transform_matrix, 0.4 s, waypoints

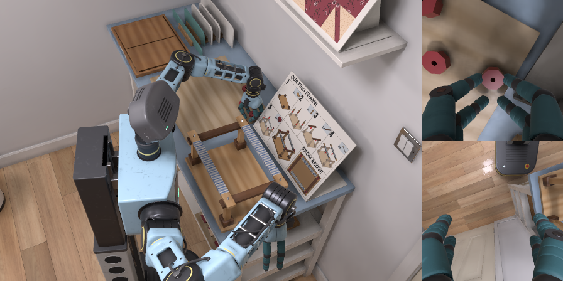R 360 -250 1138, 0 0 -100, 0 100 0, 112, tips 19 -66 131, 19 66 131, -19 66 131, -19 -66 131. L 462 503 846, 0 0 -100, 69 -72 0, 26, tips 18 21 131, 19 -21 131, -19 -13 130, -19 15 130. Base. Camera 123 -807 2259, 8 64 -76, 99 -11 1
right matrix: -1.000 -0.001 -0.002 0.360 -0.001 1.000 0.001 -0.250 0.002 0.001 -1.000 1.138; gripper: 0.112; thumb: 0.019 -0.066 0.131; index: 0.019 0.066 0.131; middle: -0.019 0.066 0.131; ring: -0.019 -0.066 0.131
left matrix: 0.725 0.689 0.003 0.462 0.689 -0.725 -0.002 0.503 0.001 0.004 -1.000 0.846; gripper: 0.026; thumb: 0.018 0.021 0.131; index: 0.019 -0.021 0.131; middle: -0.019 -0.013 0.130; ring: -0.019 0.015 0.130
base: 0.000 0.000 0.000

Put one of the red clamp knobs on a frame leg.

left matrix: 0.725 0.689 0.003 0.462 0.689 -0.725 -0.002 0.503 0.001 0.004 -1.000 0.879; gripper: 0.011; thumb: 0.018 0.019 0.131; index: 0.019 -0.017 0.130; middle: -0.019 -0.016 0.130; ring: -0.019 0.018 0.131
